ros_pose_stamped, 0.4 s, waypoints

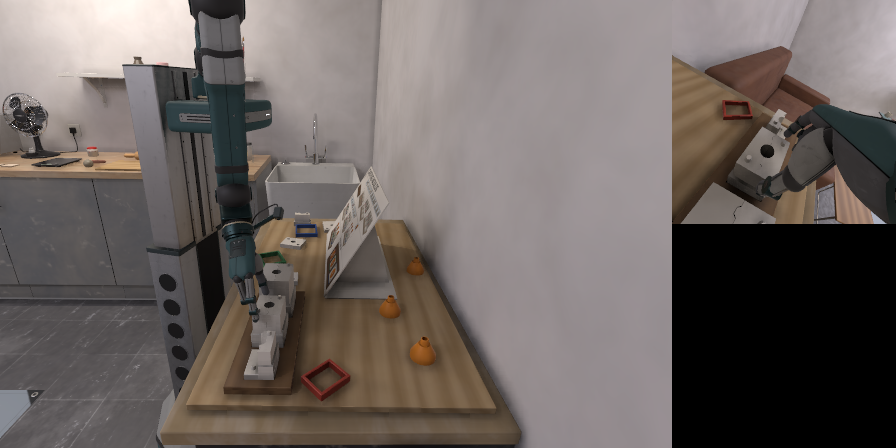R 336 -381 114, 27 6 -96, 21 -98 0, 53, tips 15 1 125, 15 94 125, 6 44 74. Base. Camera 626 -952 528, -21 91 -36, 97 24 2
pose: {position: {x: 0.3362, y: -0.3811, z: 0.1140}, orientation: {x: -0.985, y: -0.106, z: -0.138, w: 0.016}}
gripper: {position: 0.0531}
thumb: {thumb_x: 0.0154, thumb_y: 0.0005, thumb_z: 0.1246}
index: {index_x: 0.0151, index_y: 0.0936, index_z: 0.1254}
middle: {middle_x: 0.0062, middle_y: 0.0437, middle_z: 0.0741}
base: {forward: 0.0000, left: 0.0000, turn_left: 0.000}

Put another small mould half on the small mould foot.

pose: {position: {x: 0.3361, y: -0.3798, z: 0.1466}, orientation: {x: -0.985, y: -0.107, z: -0.138, w: 0.016}}
gripper: {position: 0.0536}
thumb: {thumb_x: 0.0155, thumb_y: 0.0005, thumb_z: 0.1246}
index: {index_x: 0.0152, index_y: 0.0943, index_z: 0.1253}
middle: {middle_x: 0.0063, middle_y: 0.0437, middle_z: 0.0742}
